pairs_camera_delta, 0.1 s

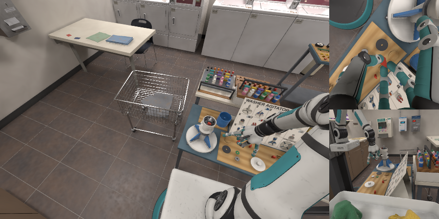R 449 189 781, -19 52 83, 56 -64 52, 12, tips 0 -15 146, 93 -30 143, 8 11 147, -8 11 146, -94 -31 143. Base. Camera 1645, 0 -62 -79

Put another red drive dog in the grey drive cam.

position x=-25 y=-38 z=-22 rotation rx=+1.0 ry=-0.5 rz=+1.0 grip=-12 thumb thumb_x=+0 thumb_y=+4 thumb_z=-3 index index_x=+0 index_y=+0 index_z=+0 middle middle_x=-4 middle_y=-4 middle_z=-2 ring ring_x=+4 ring_y=-2 ring_z=-2 little little_x=+0 little_y=+0 little_z=+0 | base forward=+0 left=+0 turn_left=+0.0
